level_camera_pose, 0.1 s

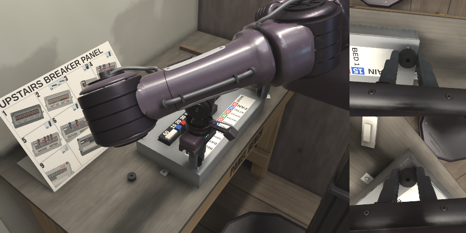R 308 667 907, -1 100 0, 28 0 -96, 25. L 55 654 574, 0 100 0, -59 0 -81, 26. Base. Camera 1572, -1 65 76, 100 1 0
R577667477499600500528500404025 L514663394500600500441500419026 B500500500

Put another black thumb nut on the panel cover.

R578667477500600500528500404000 L515664393500600500441500419000
